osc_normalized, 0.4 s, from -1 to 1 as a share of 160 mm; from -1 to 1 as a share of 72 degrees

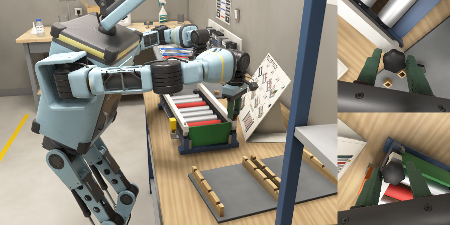R 586 -28 147, 0 0 -100, -45 -89 0, 39. L 398 381 145, 0 0 -100, -82 57 0, 39. Base. Camera 616 -1236 682, -21 89 -41, 98 22 -2

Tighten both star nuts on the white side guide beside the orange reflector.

[0.000, -0.003, -0.004, -0.004, -0.005, 0.666, 0.30, 0.000, -0.001, -0.001, 0.000, 0.006, 0.667, 0.30, 0.000, 0.000, 0.000]
